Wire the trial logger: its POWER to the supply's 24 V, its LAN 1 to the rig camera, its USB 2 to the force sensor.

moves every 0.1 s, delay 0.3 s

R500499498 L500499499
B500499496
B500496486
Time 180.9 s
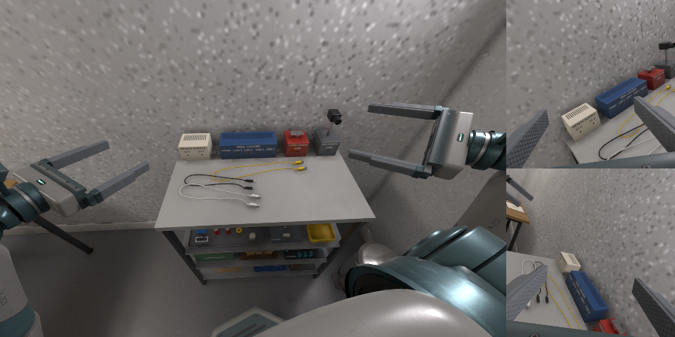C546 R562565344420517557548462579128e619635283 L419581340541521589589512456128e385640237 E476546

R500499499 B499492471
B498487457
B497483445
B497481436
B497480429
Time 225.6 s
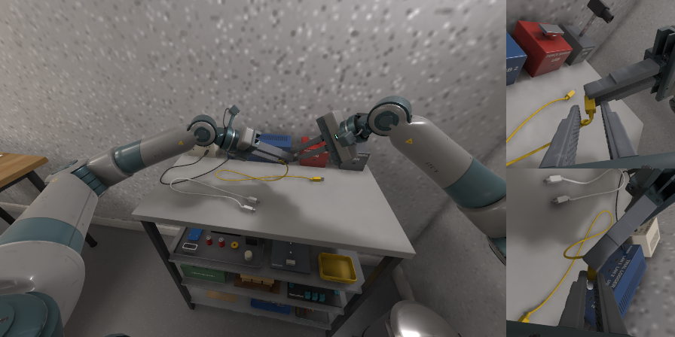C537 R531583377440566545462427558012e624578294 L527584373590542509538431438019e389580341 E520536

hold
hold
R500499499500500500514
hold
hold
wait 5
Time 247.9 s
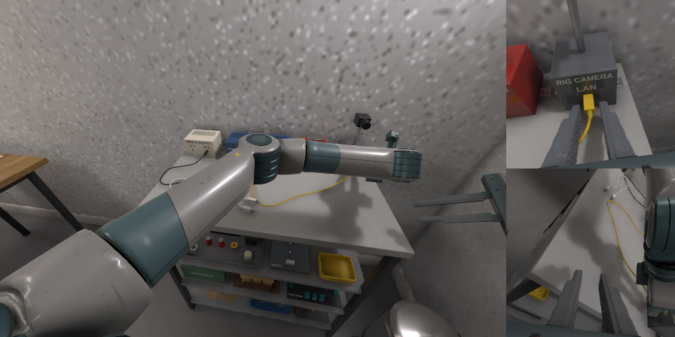C537 R601595331428558537498445583026e660583226 L594607393512561578599500485028e501562343 E520536

R429498512490507505500 L464479488493513492500
R429498513489507505500e488505542 L457485492492516490500
R430498513489507506500 L453489494491518489500
R431498514489507506500 L452490494491519488500
R431498515490507506500 L451490494490519488500
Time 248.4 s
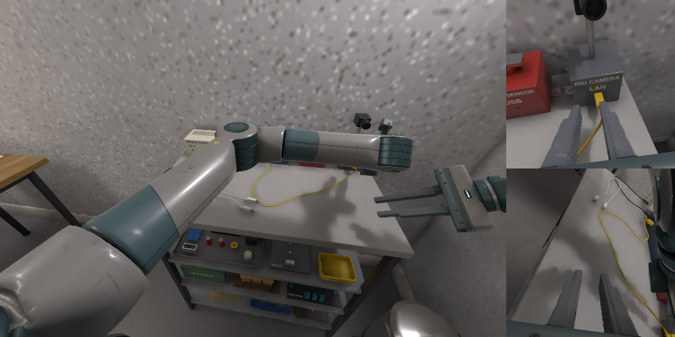C537 R574595335427559535510458590026e656586240 L585597387526564573596491473028e483558352 E520536

R431498517490507505500 L451490494490519488500
R432498519490507505500 L450490494490519488500e408513504
R432498519489507505500 L450490493490519488500e409511498
R432499520489507506500 L450489493491519487500
R432499520490507506500 L450488492491520487500
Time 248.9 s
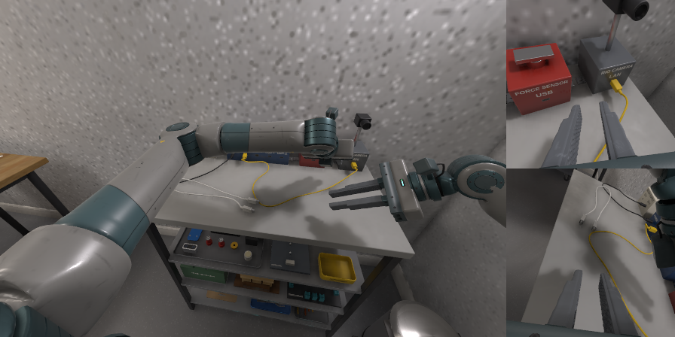C537 R546595342426559533522474594026e648588261 L565593385554565553583471452028e446563359 E520536

R433502521490507506500 L450488492491520487500
R434507520490507505500 L449488493490520488500
R437518518490507505500 L449487492490519488500
R444526515491507504500 L452487493491518488500
R461523509494505503500 L466489495494513490500
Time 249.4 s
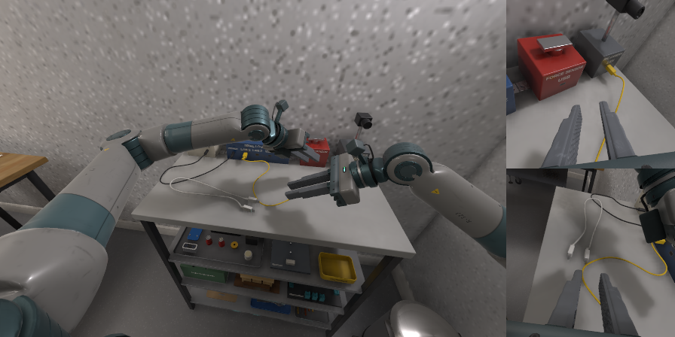C537 R519595351425558531532491594026e632590283 L546589382576559527561452437028e412566354 E520536

L482493498
hold
hold
L500499499
hold
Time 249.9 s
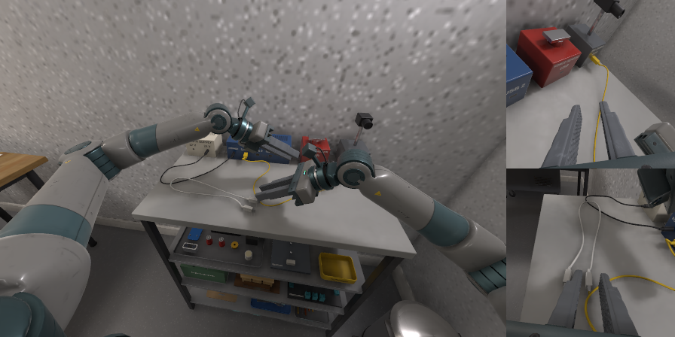C537 R504602355425558531538500592026e621595291 L533585380585551509543440432028e397570347 E520536

hold
hold
R502499499
hold
hold
hold
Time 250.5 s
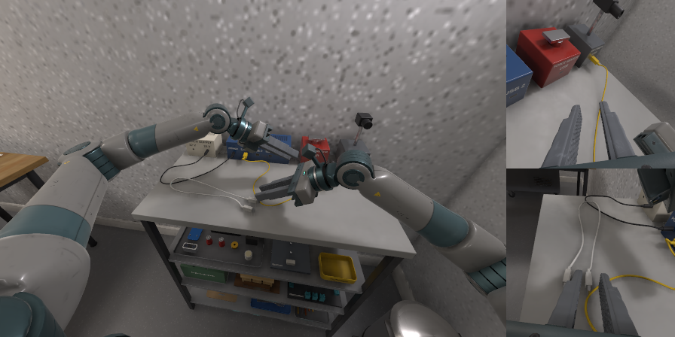C537 R504602355425558531538500592026e621595291 L533585381585551509543440433028e397570347 E520536

R499500499500495501500
R497503500500490501500
R495508501500490501500e494501503
R493513501501493500500
R492516501
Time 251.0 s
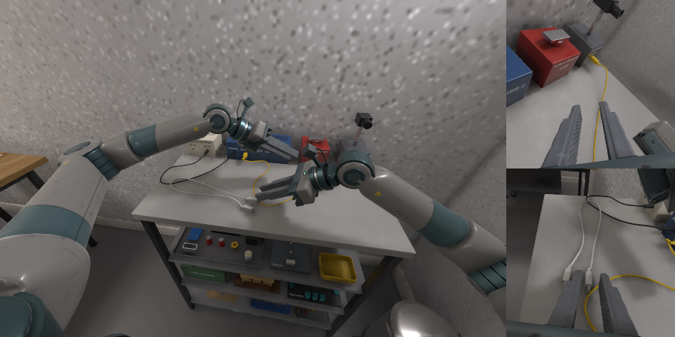C537 R504603355423557528534500594026e620595291 L533585381585551509543440433028e397570347 E520536

R492517501
R495512501
R497506500500500500500
hold
hold
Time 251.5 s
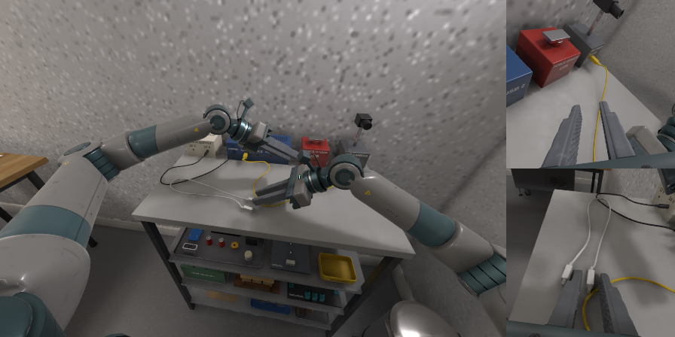C537 R501610356421557523528500596026e618598291 L533586381585551509543440433028e397570347 E520536

R501499499500500500474
R501499499
hold
hold
hold
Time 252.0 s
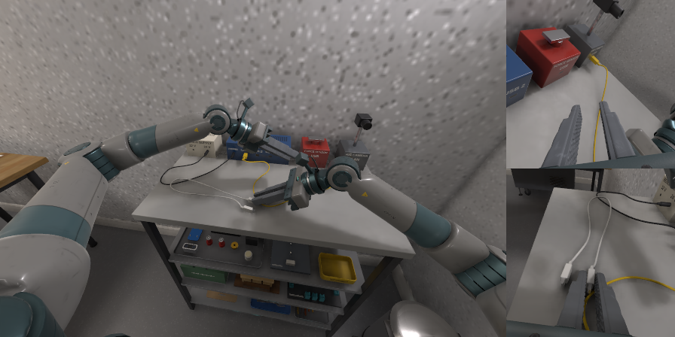C537 R501610356421557523528500596010e617599291 L533586381585551509543440433028e397570347 E520536

hold
R511479500504497500500 L499497493499502499500
R522460502509494500500 L498495488498504498500
R531450504514490500500 L497493484498505497500
R533456504518487500500 L497492483498505497500
R533466505520486501500 L496491483498505497500
R533473505521486501500 L496492483498505497500
R532478504521486501500 L496492482497505497500
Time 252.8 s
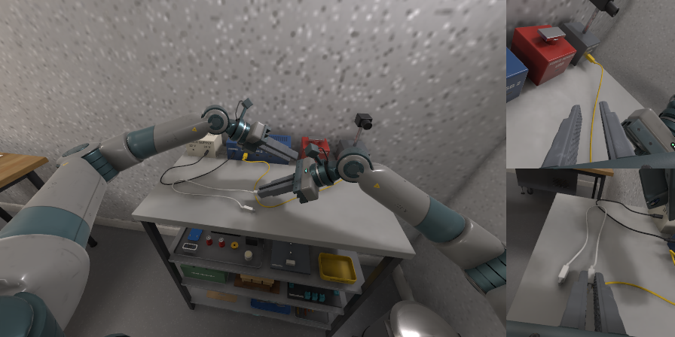C537 R507599357420555523521490597010e622593290 L532585377587550505539438432028e395571346 E520536

R532479504521486500500 L496492482497505497500
R531480504521485500500 L496492483497505497500
R531480504521485500500 L496492483498506497500
R531480504521486500500 L496492483498506496500e496504497
R531480503521486500500 L496493482498506496500
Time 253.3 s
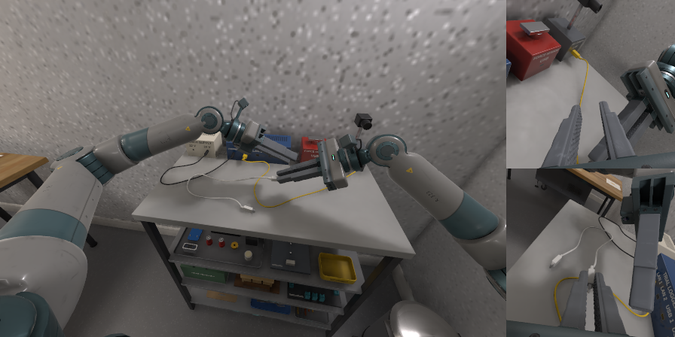C537 R521589360415548522502462592010e628593286 L530582371589546497532434432028e392573344 E520536

R531480503521486500500 L496493482498505497500
R530481503520486500500 L496493483498505497500
R521486502514490500500 L497494488
hold
R504496499503498500500
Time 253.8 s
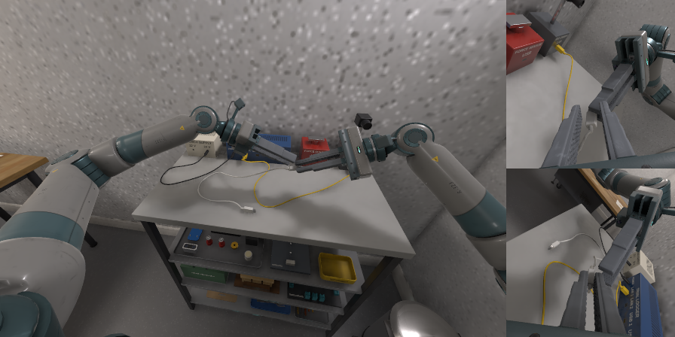C537 R533581362411542517485436575010e629593284 L528579364590542489523431432028e390574343 E520536

hold
hold
hold
hold
hold
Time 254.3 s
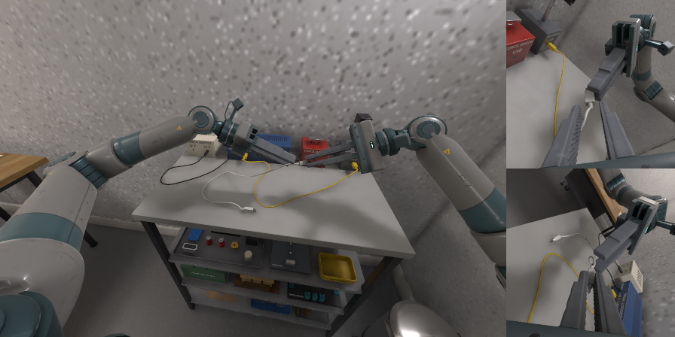C537 R538578362410540515480429568010e629592284 L527578362591540486521430432028e390574342 E520536

L501499498
hold
hold
L501499499
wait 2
L507502498499501500500
L513505497
L518507497498501500500
L519507497499501500500
R500499499 L514504497
hold
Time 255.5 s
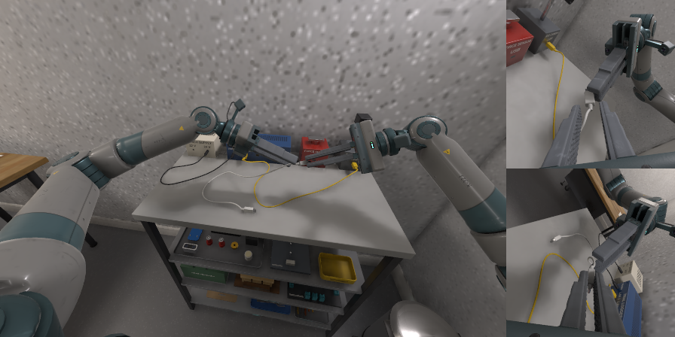C537 R538578362410540515480429568010e629592284 L530579362590540485520429433028e393576344 E520536

hold
hold
L500499499500500500472
hold
hold
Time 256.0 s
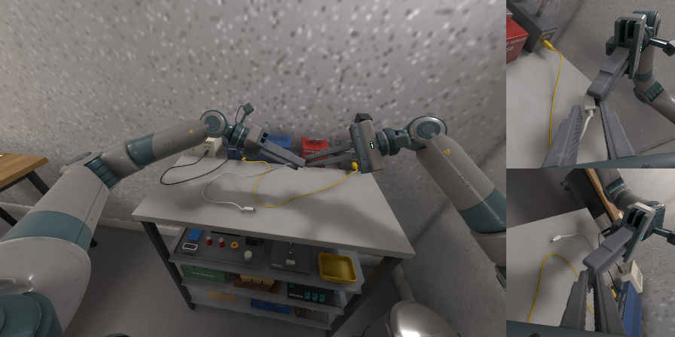C537 R538578362410540515480429568010e629592284 L534581361590540484520428433028e396576345 E520536

hold
hold
hold
hold
R500499498500500500516
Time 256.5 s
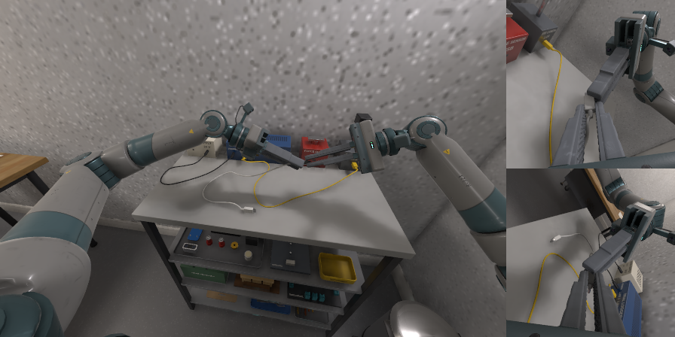C537 R538578362410540515480429568010e629592284 L534581361590540484520428433015e396576345 E520536

hold
hold
R500499499
R507496498
R520491496
R527487495 L500502502502497502500
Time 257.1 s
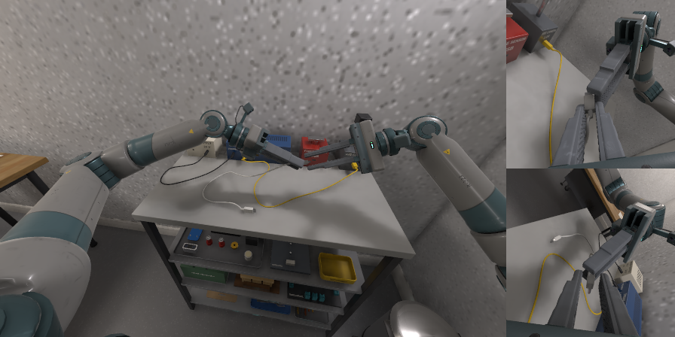C537 R537578362410540515480429568026e629592284 L534581361590540484520428433015e396576345 E520536

R524488495 L500507509505491506500
R516492495 L500511515508485509500
R510497495499500500500 L499512519509482511500
R507501494498501500500 L498513520510481511500
R506504492497503500500 L497512520510481511500
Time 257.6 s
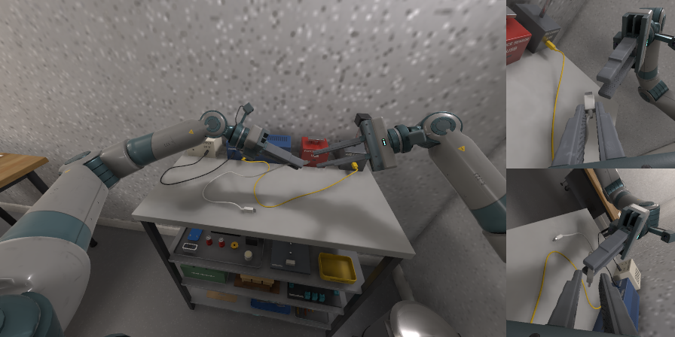C537 R545575361410540515480429568026e632590282 L534583363590543490526431432015e395573346 E520536

R504507490496503500500 L497513520511481511500
R502509489496504500500 L496512520511481511500
R500510489496503500500 L496512520511480511500
R500511489496504500500 L496511521510480511500
R499511489495504500500 L496511521510480511500
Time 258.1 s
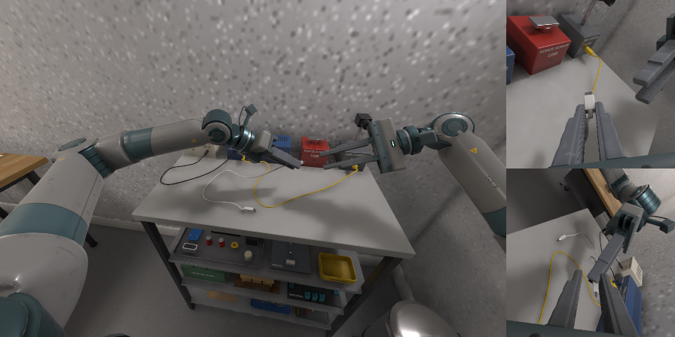C537 R547576359410541516482432571026e635591278 L533589371580556520553447434015e397566348 E520536

R499511489495504501500 L495510520510480512500e534495514
R499511489495503500500 L495510520510480512500e536495514
R500511489496503500500 L494510519511480512500e539497513
R500510489496503500500 L494511519511480511500e540498513
R500511489496504500500 L493512519511480511500e543501511
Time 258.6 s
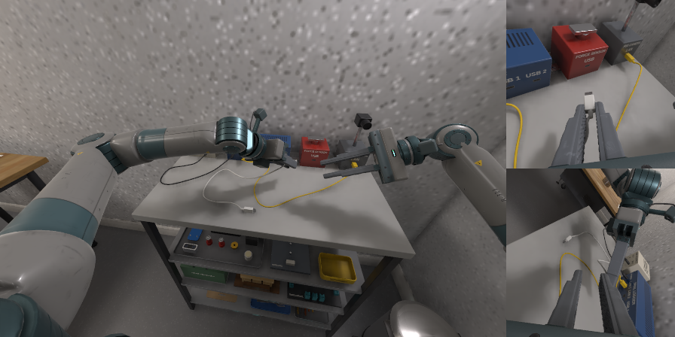C537 R547581355411542518486437576026e638594274 L531593380561563548577466446015e408565353 E520536

R499511489495504501500 L493514521510480512500e543502511
R499509489495504501500 L493514523510481512500e544501509
R499511489495503500500 L493519526510482511500e541505507
R500510490496503500500 L494524530509484510500e537512504
R499508491497503500500 L495523527507488508500e527513502
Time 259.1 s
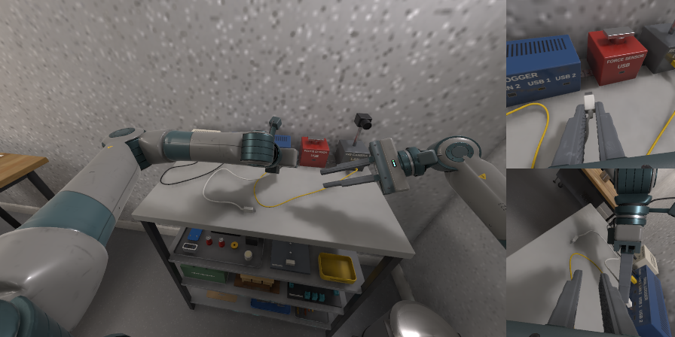C537 R547586351412543520490442581026e640596269 L529599389535562571593486467015e424565357 E520536

L496516517
L497507506502497502500
R499500498 L498501501
hold
hold
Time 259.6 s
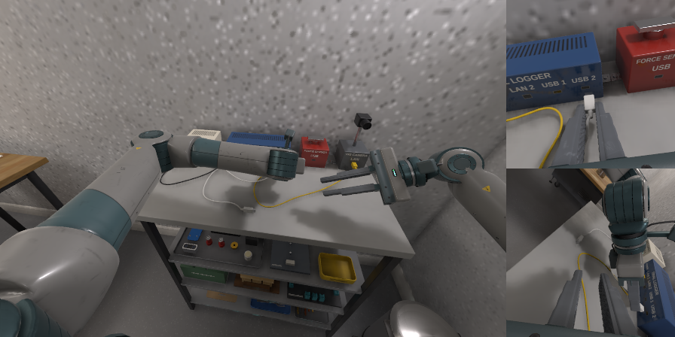C537 R547590347413543522494446584026e642598265 L527607399514557581599500483015e434568358 E520536

L500499499
hold
hold
R498499500
hold
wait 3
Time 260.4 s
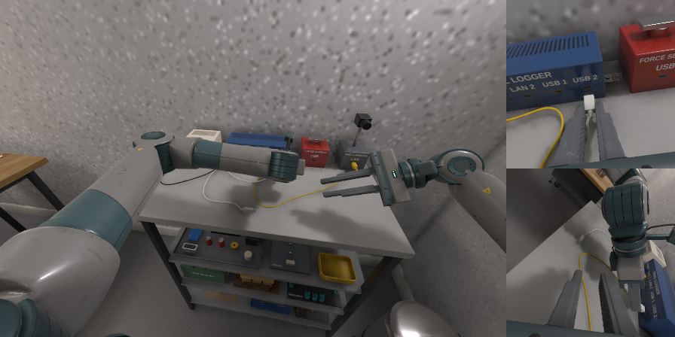C537 R547590347413543522494446584026e642598265 L527607399513557581599500484015e434568358 E520536

L499498501
L498497503
L498497505501499499500
L499498506
L500499506
L500499506
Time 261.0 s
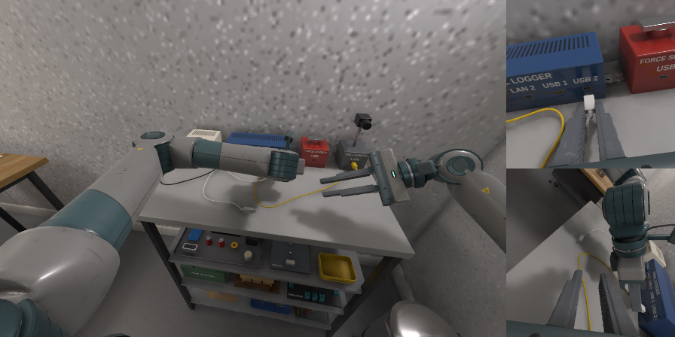C537 R547590347413543522494446584026e642598265 L527607400513557581599500484015e434568358 E520536

L500498506
L500499506
L500499508
L500499509
L500499510
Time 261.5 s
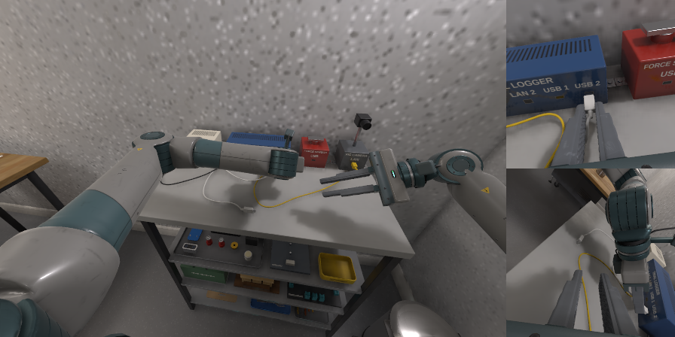C537 R547590347413543522494446584026e642598265 L527607403513556582599499484015e434568359 E520536

L501499511501500500500
L500499511
L500499508
hold
hold
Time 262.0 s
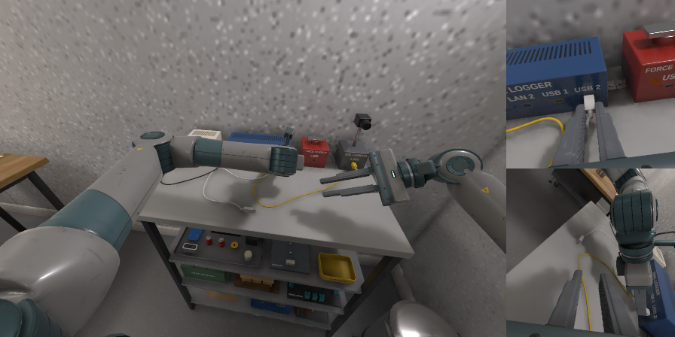C537 R547590348413543522494446584026e642598266 L527607405513557581599500484015e434568359 E520536

L499499502
L498499498
L498499497
hold
hold
hold
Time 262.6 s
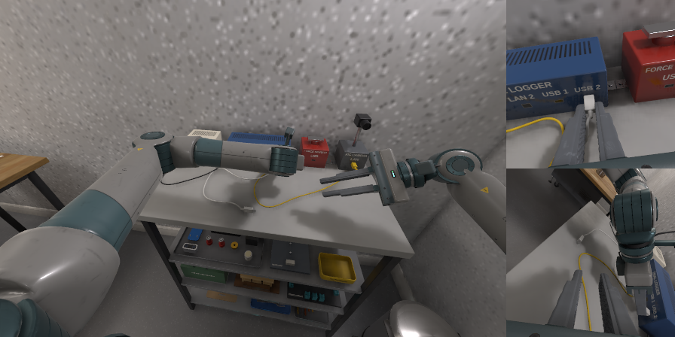C537 R547590348413543522494446584026e642598265 L527607404513556582599500484015e434568358 E520536

L499499499500500500513
L499498500
hold
hold
hold
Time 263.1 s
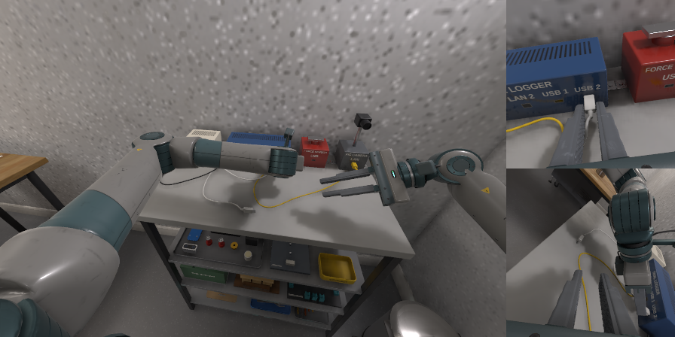C537 R547590347413543522494446584026e642598265 L527607404513556582599500484028e434568358 E520536

hold
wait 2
R481501499493502499500 L498491493
R463504498487505499500 L497482487
R448505498482507498500 L495476483499502498500e493487500
R444506498480508498500 L493476482497505496500e482486499
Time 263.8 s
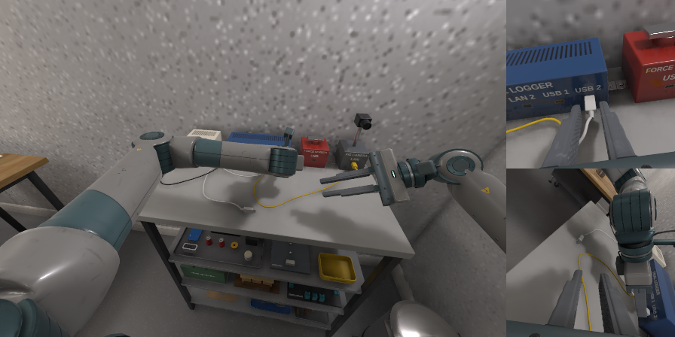C537 R546590347413544522494447585026e641598266 L527606404513556582599500484028e434568358 E520536

R443505498480509498500 L491480485495508493500
R443508498480509498500 L490485488494511491500
R443510497480509498500 L489489492493513490500
R444515497480508498500 L489492493493514490503
R445523497480508498500 L490494494493514490500
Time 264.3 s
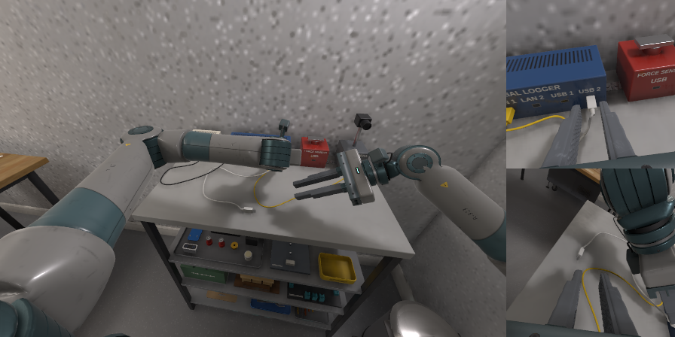C537 R524593347416552518503472596026e633594279 L525598398523558578597493477028e425564357 E520536

R450528498482508498500 L491494494494513490500
R465523498487506499500 L494495495496510493500
R482513498
hold
R500500498500500500500 L501499498
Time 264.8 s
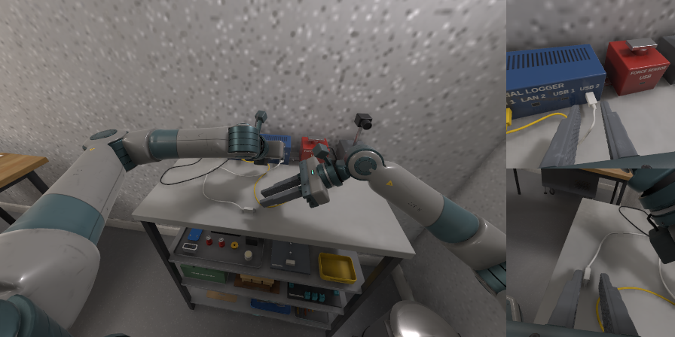C537 R503602346419558512513498599026e621594291 L521596396544560566589477461031e407565352 E520536

hold
hold
hold
hold
hold
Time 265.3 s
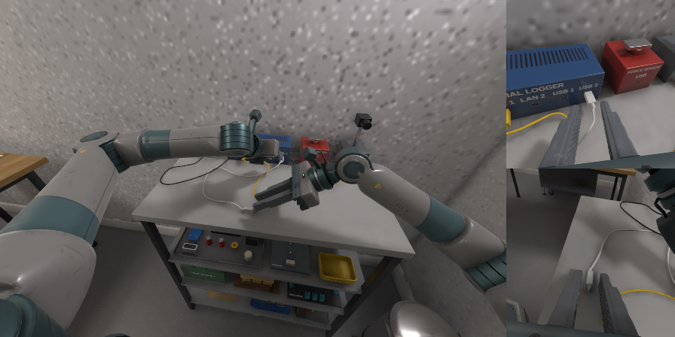C537 R501603346420558512514500599026e620594292 L520595395546560565588476459031e405565351 E520536

hold
hold
R501499499
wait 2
R497507499
R494515500
R491522500
R491522501
R493516500
hold
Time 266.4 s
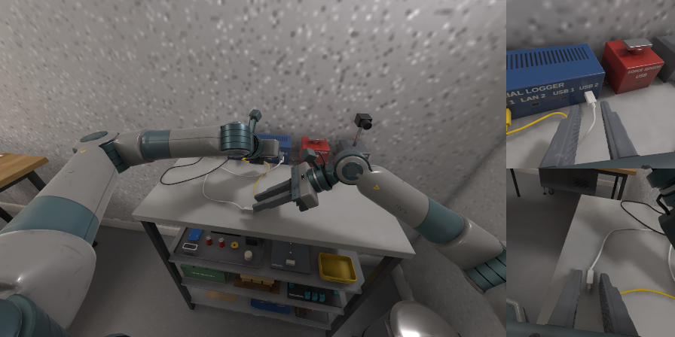C537 R500606346420558511514500599026e619596292 L520595395546560565588476459031e405565351 E520536

R499502499
hold
R500499499500500500474
hold
hold
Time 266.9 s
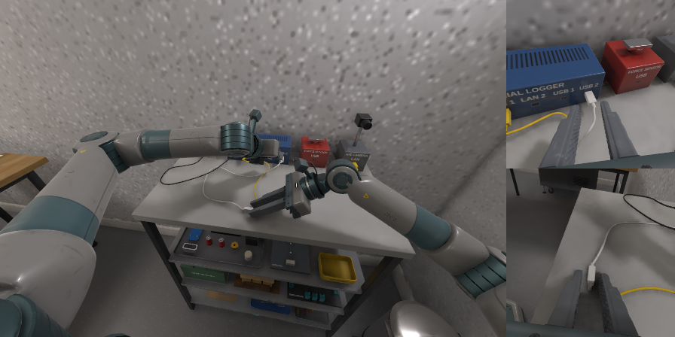C537 R498611347420558512514500599026e617599291 L520595395546560565588476459031e405565351 E520536

hold
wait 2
R514482505504497501500 L505496492498504497500
R527467512509494502500 L509493485496508494500
R539460517514490503500 L512491480494511491500
R541466517516488503500 L513490478494512491500e486499494
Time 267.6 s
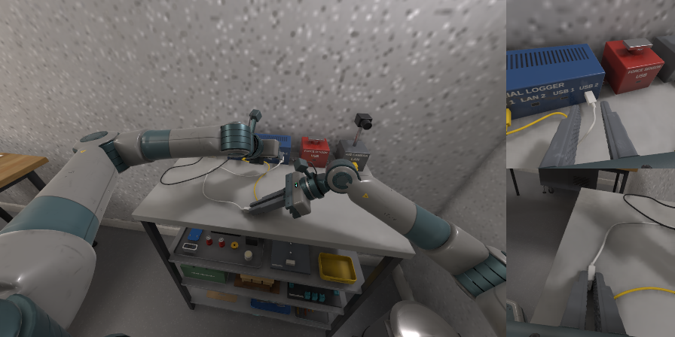C537 R499611347419558511514500599010e618599291 L521595395547560564588475459031e405565351 E520536

R539474517518486504500 L514490477494512491500
R538480517519486504500 L514490477494512491500
R537483516519486504500 L513490477493512491500
R536484515519486503500 L513490477493513490500
R536485515519486503500 L513490477494513490500
